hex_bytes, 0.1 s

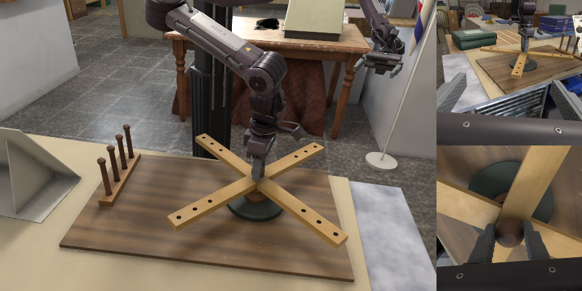R 118 524 674, 0 100 0, -38 0 -92, 35. L 544 379 1055, -63 12 -77, -77 6 64, 110. Base. Camera 645, 1 55 83, 100 -2 0

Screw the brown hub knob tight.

800800800802800ADCC39800800800800800800000800800800
